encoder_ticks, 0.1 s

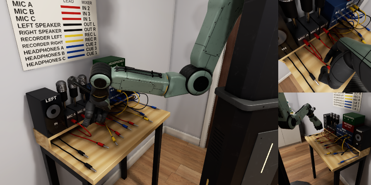R joints -85 8 93 -23 -94 116, 195 496 116, -15 41 -90, 85 -41 -33, 4, tips 22 39 129, 24 73 131, 8 52 89, -14 49 80. Torso joints 789. Base. Camera -464 469 539, 88 -25 -39, -27 -96 2
1076,2142,3106,1789,980,3371,4,22,39,129,24,73,131,8,52,89,-14,49,80,789,0,0,2048

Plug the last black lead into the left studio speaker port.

1092,2124,3133,1840,1014,3164,4,22,39,129,24,73,131,8,52,89,-13,48,79,789,0,0,2048
